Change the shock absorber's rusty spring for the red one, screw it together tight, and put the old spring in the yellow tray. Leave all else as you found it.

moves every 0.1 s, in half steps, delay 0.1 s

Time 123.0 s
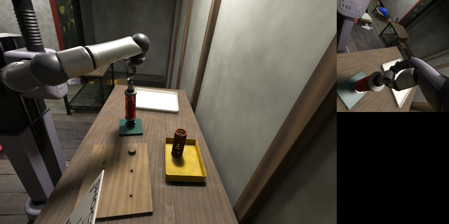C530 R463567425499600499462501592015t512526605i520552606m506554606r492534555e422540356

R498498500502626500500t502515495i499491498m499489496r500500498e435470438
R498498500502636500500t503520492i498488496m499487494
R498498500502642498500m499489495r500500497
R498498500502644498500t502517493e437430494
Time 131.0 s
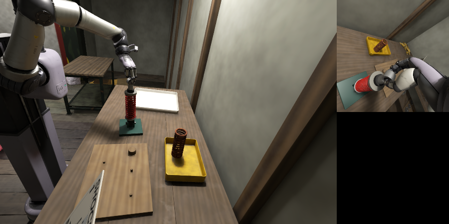C530 R462567426500600501561501421017t512525604i520555605m506555605r491536547e403505386

R498498500500374500500t501485500i500518499m500514500r501498505e487524377
R498498500500358500500r501498506
R496498502500350500500t501493500i500506500m499506500r500499504
R496498502500348498500i500499501r500500503e506582363
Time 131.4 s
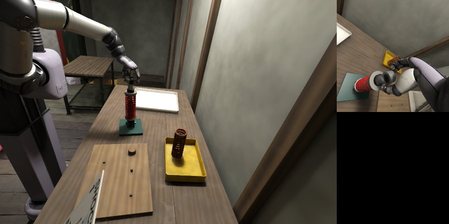C530 R462567425498600501597502475047t512511604i520572604m506569605r492534553e401507370

R498498502502346498500r500500502
R500498500502346498500
R504498500502346498500
R504498500502346498500e551598462
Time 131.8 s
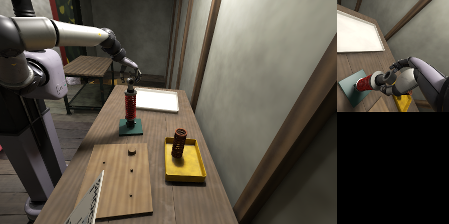C530 R462567425498600499584502555048t513509604i520570606m505570605r492534555e403521350

R502498502504346498500
R502500502504346500500
R500498502504344500500
R498498502504344500500e582544574
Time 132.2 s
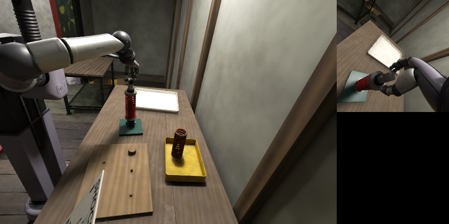C530 R463567425499600498517502598048t513509604i520569606m505570605r492534555e412534347

R498498504504350500500
R498498504504390502500
hold
R496500502502472500500
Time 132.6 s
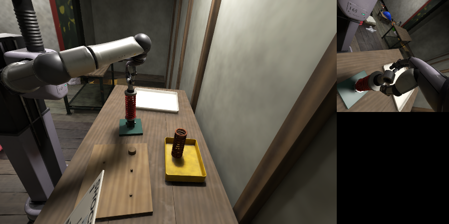C530 R463567425500600499448501585048t513509604i520569606m505570605r492534555e423540359

hold
hold
hold
R498498502498504500500t500505501i500496500m500496500
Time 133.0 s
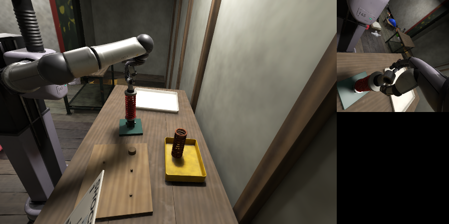C530 R463567425500600500441500581048t513509604i520569606m505570605r492534555e425540361

R498498502498510500500t500513501i500489500m500488500
R498498500498514500500t500512500i500488500m500488500
R498500500500516500500t500511500i500487500m500488500
R498500502500518500500i500495500m500494500
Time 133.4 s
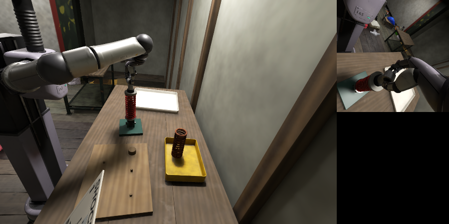C530 R463567425500600499445500584026t513520605i520559606m505559605r492534555e424540360

R498500502500526500500t500506499i500496499m500497499
R498498502500550500500t501513496i499493498m500494498r500500498
R498498502500578500500t502519493i499490497m500491496e462492447
R498498502500606498500t501511496i499494498m500493497r500500497
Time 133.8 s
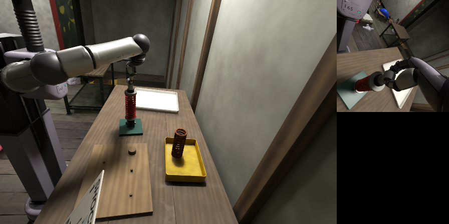C530 R463568425499600499461501592013t512528604i520552605m505554605r492534554e422539357

R498498502500628498500t502511497i499493498m500493498
R498496502500640498500t502512496i499492497m499492497r500500498
R498496502502646498500t502515495i499491497m499491497r500500498e429442465
R498496502504646498500t502516494i498490497m499491496r500500498
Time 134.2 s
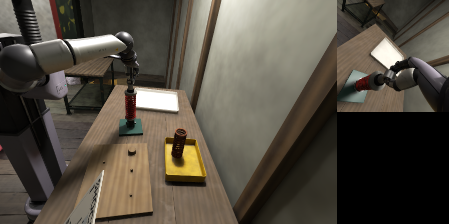C530 R463568425499600498527503596011t513529603i520552605m505553605r492534552e413535348

R498496502504648498500r500500498
R498496502504648498500t503516494r500500498e451404550
R498496502502648498500
R498496502500650496500e473404604
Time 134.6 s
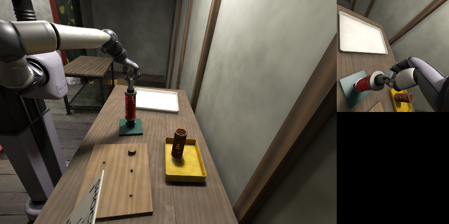C530 R462568425498600500587502549011t512529603i519552605m505553604r492534549e404523349

R498496502498650496500r500501499
R498496502498650496500
R498496502498650496500e502446646
R498496502498652498500
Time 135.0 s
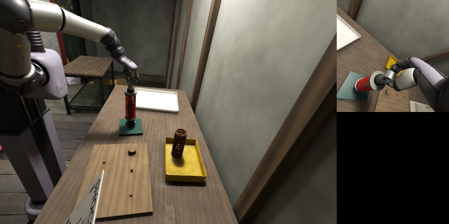C530 R462568425498600502596502472011t512529603i519552605m505553604r492535548e401509366

R496496502496644498500r500501499e522488635
R496496504496606498500
hold
hold
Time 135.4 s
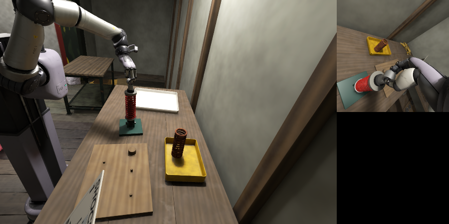C530 R462568425500600501555501417010t512529603i519551605m505552604r492536547e403505386

R496496502500510500500
hold
hold
hold
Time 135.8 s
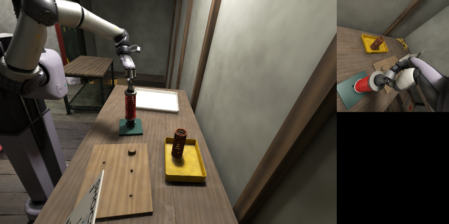C530 R462568425500600501549500413011t512529603i519551605m505552604r492536547e404505389

R496496504500496500500t502512496i499493497m500494498
R496496504500490500500t501504499i500497499m500498499
R496496502500486500500t500499500i500501500m500501500
R498498502500480500500t500498500i500502500m500502500
R498498502500460500500t500497500i500503500m500503500
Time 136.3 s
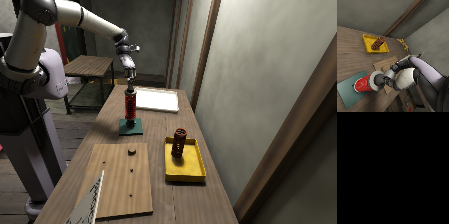C530 R462568425500600501552500415013t513528604i519553605m505554605r492536547e403505388

R498498502500434500500t500496500i500503500m500504500e490500441
R498498502500402500500t500487501i500512500m500512501r500499504
R498500500500376500500t500484500i500517499m500513500
R498500502500360500500t500487500m500510500r500499505e492540362
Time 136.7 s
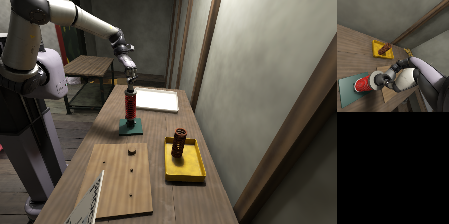C530 R462568426500600501575501434024t513522604i519559605m505559605r492535548e402505381

R498498502500352500500t500493500i501505500r500499505
R498498502500350498500
R500500500500350498500e519596376
R500498500502350498500t500499500i500498500r500500501
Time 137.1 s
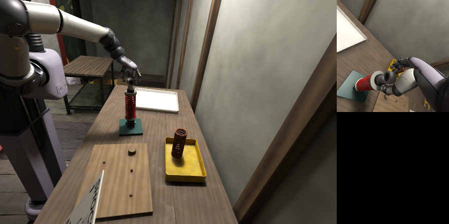C530 R462568426498600500600502505048t512510604i520571605m505569605r492534554e401512360

R502500500502350498500
R504498500502350498500
R502498500502348498500e561588488
R502498502504348500500
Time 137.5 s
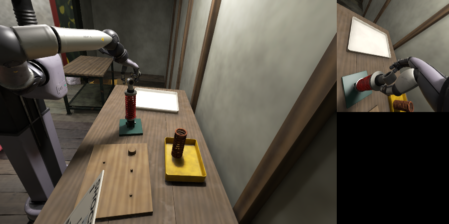C530 R462568425498600499566502575048t512509604i520569605m505569605r492534555e406527347

R500498502504348500500
R498498502504346500500
R498498504504354500500e574534583
R496498504504392500500
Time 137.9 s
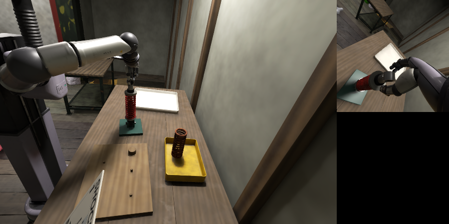C530 R463568425499600498491502600048t512509604i520569605m505569605r492534555e417537351

R496498504504436502500
hold
R496498500500490500500
hold
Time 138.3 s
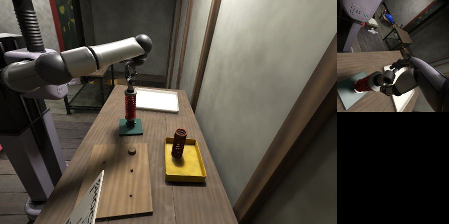C530 R463568425499600500447500585048t512509604i520569605m505569605r492534555e424540359

hold
R498500504498504500500t500505500i500496500m500496500
R498500504500510500500t500512500i500488500m500488500
R500500502500514500500t500512500i500488500
